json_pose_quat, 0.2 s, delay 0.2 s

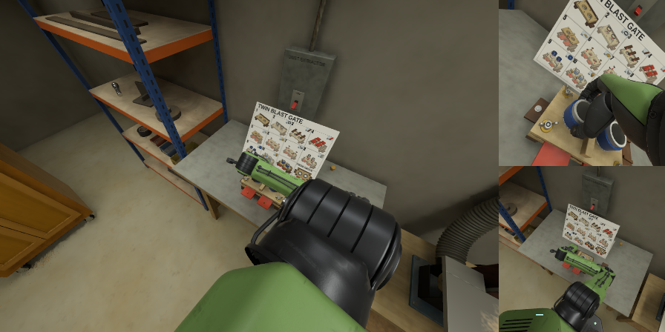R 368 -426 102, -2 -1 -100, 15 -99 1, 49, tips 15 15 124, 24 79 125, 6 79 125, -10 43 56. Base. Head -49 52. Camera 99 -56 739, 41 -47 -78, -75 -66 0
{"arm": {"position": [0.368, -0.426, 0.102], "rotation": [0.004, 0.997, 0.073, -0.011], "gripper": 0.049, "thumb": [0.015, 0.015, 0.124], "index": [0.024, 0.079, 0.125], "middle": [0.006, 0.079, 0.125], "ring": [-0.010, 0.043, 0.056]}, "base": [0.000, 0.000, 0.000], "head": [-0.849, 0.901]}

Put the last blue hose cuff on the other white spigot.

{"arm": {"position": [0.367, -0.427, 0.100], "rotation": [0.002, 0.997, 0.073, -0.012], "gripper": 0.057, "thumb": [0.015, 0.010, 0.124], "index": [0.024, 0.083, 0.126], "middle": [0.006, 0.084, 0.125]}}
